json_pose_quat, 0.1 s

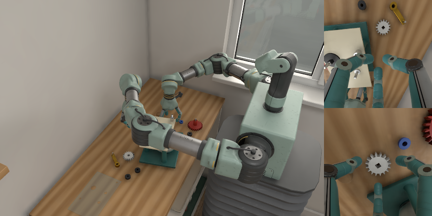R 529 -245 918, 0 0 -100, -65 76 0, 70, tips 0 -42 147, 39 23 147, -35 21 147. L 593 18 1066, 0 0 -100, 79 61 0, 21, tips 0 19 146, 16 -9 146, -16 -9 146. Base. Camera 34 899 2039, 33 -69 -64, -90 -43 0
{"right": {"position": [0.529, -0.245, 0.918], "rotation": [0.000, 0.348, -0.937, 0.000], "gripper": 0.070, "thumb": [0.000, -0.042, 0.147], "index": [0.039, 0.023, 0.147], "middle": [-0.035, 0.021, 0.147]}, "left": {"position": [0.593, 0.018, 1.066], "rotation": [0.001, 0.440, 0.898, 0.001], "gripper": 0.021, "thumb": [0.000, 0.019, 0.146], "index": [0.016, -0.009, 0.146], "middle": [-0.016, -0.009, 0.146]}, "base": [0.000, 0.000, 0.000]}

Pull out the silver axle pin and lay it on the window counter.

{"right": {"position": [0.530, -0.234, 0.985], "rotation": [0.001, 0.448, -0.894, -0.001], "gripper": 0.068, "index": [0.037, 0.021, 0.147], "middle": [-0.036, 0.021, 0.147]}, "left": {"position": [0.557, -0.039, 1.062], "rotation": [0.000, 0.252, 0.968, 0.001]}}
